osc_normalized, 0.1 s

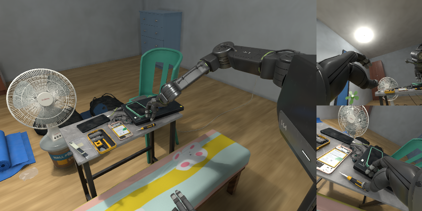R 561 -391 62, 21 16 -97, 61 -79 0, 25, tips 13 21 105, 19 58 105, 5 58 105, -8 34 56, -18 33 50. L 398 82 110, 53 -82 -19, -42 -7 -90, 41, tips 12 -13 105, 20 -66 106, 5 -66 105, -8 -34 55, -18 -33 50. Camera 416 414 602, 11 -86 -50, -99 -12 0

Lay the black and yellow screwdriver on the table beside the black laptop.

[0.000, 0.000, 0.000, 0.000, 0.000, 0.000, 0.39, 0.000, 0.000, 0.000, 0.000, 0.000, 0.000, 0.000, 0.000, 0.000, 0.000, 0.000, 0.000, 0.000, 0.000, 0.000, 0.000, 0.000, 0.000, 0.000, 0.000, 0.000, -0.01, 0.000, 0.000, 0.000, 0.000, 0.000, 0.000, 0.000, 0.000, 0.000, 0.000, 0.000, 0.000, 0.000, 0.000, 0.000]
